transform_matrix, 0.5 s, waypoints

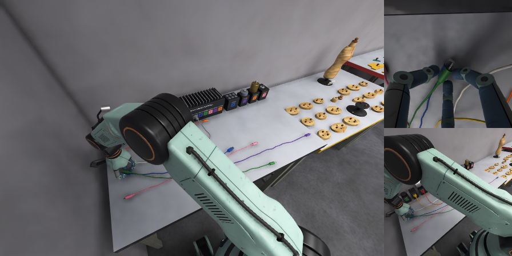R 459 351 24, 0 0 -100, 88 -48 1, 21, tips 0 -25 147, 13 9 146, -14 8 147. Base. Camera 47 181 681, 62 -24 -75, -37 -93 0
matrix: 0.476 0.879 0.004 0.459 0.879 -0.476 -0.005 0.351 -0.002 0.005 -1.000 0.024; gripper: 0.021; thumb: 0.000 -0.025 0.147; index: 0.013 0.009 0.146; middle: -0.014 0.008 0.147
base: 0.000 0.000 0.000

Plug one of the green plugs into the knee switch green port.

matrix: 0.452 0.890 0.051 0.458 0.891 -0.454 0.021 0.351 0.042 0.036 -0.998 0.038; gripper: 0.022; thumb: 0.000 -0.024 0.147; index: 0.013 0.008 0.146
